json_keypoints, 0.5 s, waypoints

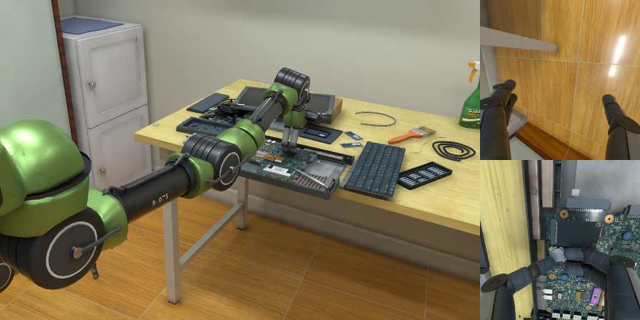R 873 -286 765, 7 1 -100, -98 -16 -7, 11, tips 0 -15 130, 12 13 130, -12 13 130. L 604 221 359, 48 0 -88, -88 0 -48, 126, tips 0 75 145, 12 -74 147, -12 -74 147. Camera -245 -687 1314, 80 41 -45, 47 -88 3
{"right": {"points": [864.6, -286.6, 884.5, 888.7, -283.1, 766.0, 858.1, -288.0, 763.7], "thumb": [0.0, -15.0, 129.6], "index": [11.5, 13.4, 130.4], "middle": [-11.5, 12.9, 130.1]}, "left": {"points": [546.7, 221.1, 464.3, 539.9, 221.2, 324.0, 668.3, 221.1, 393.9], "thumb": [0.0, 75.2, 145.4], "index": [11.5, -74.1, 146.5], "middle": [-11.5, -74.1, 146.5]}}

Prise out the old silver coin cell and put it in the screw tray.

{"right": {"points": [864.7, -286.4, 882.6, 886.6, -283.1, 763.9, 859.8, -287.4, 761.9], "thumb": [0.0, -14.7, 128.8], "index": [11.5, 12.7, 130.2], "middle": [-11.5, 5.3, 130.6]}, "left": {"points": [546.4, 220.2, 464.3, 539.7, 220.2, 324.0, 668.0, 220.2, 393.9]}}
